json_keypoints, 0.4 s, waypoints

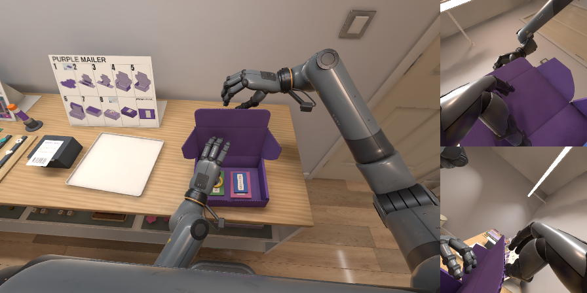R 544 1 1116, -4 64 -77, -5 76 64, 29, tips 17 22 123, 25 67 124, 6 69 124, -15 70 121. L 449 28 967, 85 -25 -47, -45 13 -88, 96, tips 17 13 122, 29 -104 124, 6 -107 125, -18 -107 121. Base. Camera 123 5 1480, 59 5 -81, 8 -100 0
{"right": {"points": [549.1, -75.7, 1208.3, 545.0, -17.4, 1100.6, 542.7, 20.2, 1132.3], "thumb": [17.2, 22.3, 123.4], "index": [25.3, 66.5, 124.4], "middle": [5.6, 69.4, 124.5], "ring": [-14.7, 70.4, 121.1]}, "left": {"points": [347.1, 57.7, 1023.2, 422.5, 35.3, 915.5, 474.8, 19.8, 1017.9], "thumb": [16.7, 12.6, 121.7], "index": [28.9, -104.2, 124.1], "middle": [5.6, -107.2, 124.7], "ring": [-18.0, -107.4, 121.4]}, "base": [0.0, 0.0, 0.000]}

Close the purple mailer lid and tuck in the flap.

{"right": {"points": [541.9, -39.3, 1206.8, 537.9, 24.0, 1103.3, 536.2, 51.9, 1126.9], "thumb": [17.3, 28.6, 123.5], "index": [25.1, 60.1, 124.5], "middle": [5.6, 61.3, 124.5], "ring": [-14.4, 62.2, 121.1]}, "left": {"points": [356.1, 54.2, 1018.9, 431.3, 31.7, 911.1, 483.7, 16.2, 1013.4], "thumb": [16.9, 13.4, 121.7], "index": [29.3, -106.9, 122.6], "middle": [5.6, -107.4, 124.7], "ring": [-18.5, -107.4, 121.5]}}
